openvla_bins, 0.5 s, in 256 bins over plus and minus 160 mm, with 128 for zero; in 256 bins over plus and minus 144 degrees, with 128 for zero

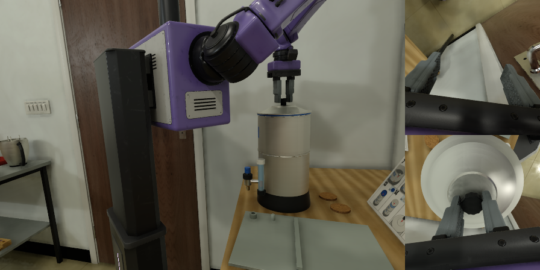R 274 -122 783, 5 98 18, -99 8 -13, 31. L -58 -118 1183, 5 98 17, -54 -12 83, 94. Base. Camera 398, -6 -98 -17

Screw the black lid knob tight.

128 128 128 128 128 128 124 128 128 128 128 128 128 255 128 128 128
